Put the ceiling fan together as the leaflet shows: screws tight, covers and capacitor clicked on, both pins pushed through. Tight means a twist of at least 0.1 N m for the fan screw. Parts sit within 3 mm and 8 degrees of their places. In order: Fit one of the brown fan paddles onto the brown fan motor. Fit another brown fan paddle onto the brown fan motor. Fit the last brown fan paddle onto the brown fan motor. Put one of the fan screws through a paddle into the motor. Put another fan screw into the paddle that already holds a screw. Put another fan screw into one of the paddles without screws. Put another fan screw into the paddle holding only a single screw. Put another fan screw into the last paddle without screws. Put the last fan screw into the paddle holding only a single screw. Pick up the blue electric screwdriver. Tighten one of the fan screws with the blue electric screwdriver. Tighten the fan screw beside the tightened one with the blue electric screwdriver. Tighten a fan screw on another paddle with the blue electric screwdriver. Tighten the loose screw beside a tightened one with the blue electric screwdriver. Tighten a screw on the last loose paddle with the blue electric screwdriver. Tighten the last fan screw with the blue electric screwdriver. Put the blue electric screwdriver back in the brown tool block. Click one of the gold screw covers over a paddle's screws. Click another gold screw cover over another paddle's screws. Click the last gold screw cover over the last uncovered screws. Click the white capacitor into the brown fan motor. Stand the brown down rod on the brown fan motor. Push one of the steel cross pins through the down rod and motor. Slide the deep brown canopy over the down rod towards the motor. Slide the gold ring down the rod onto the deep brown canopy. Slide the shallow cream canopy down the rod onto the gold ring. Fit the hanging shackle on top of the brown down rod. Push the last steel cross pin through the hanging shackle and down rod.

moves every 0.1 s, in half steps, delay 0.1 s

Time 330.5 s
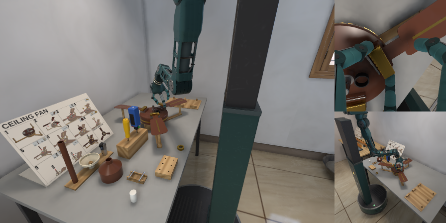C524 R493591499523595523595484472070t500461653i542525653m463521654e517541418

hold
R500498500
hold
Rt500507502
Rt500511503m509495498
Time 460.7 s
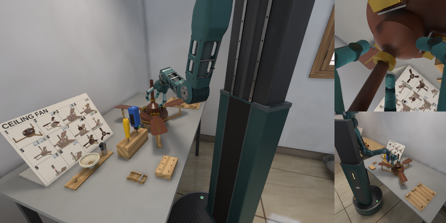C524 R480582482456586528477519405076t500456652i544525652m461522652e528541389

Ri496497500
hold
hold
hold
R519490481t500493500i504503500m495503500
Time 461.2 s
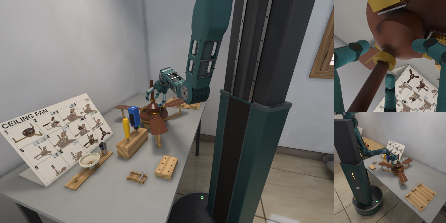C524 R480582482456586528477519405073t500456652i539523652m461522652e528541389

R537476465t500488500i509505500m490506500
R545456457t500486500i512507500m488507500
R543440457500498498500
R526434448503490492500
R505436436505480486500
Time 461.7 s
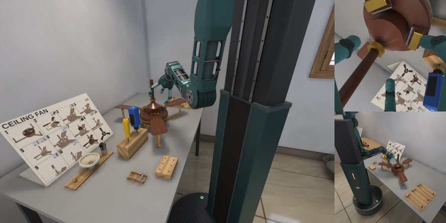C524 R490570471457586528480521404101t500441652i551529652m449529653e533543379

R476450426505472482500
R454468418506468478500
R436478417506466478500
R426482418506464478500
R420490422504464480500
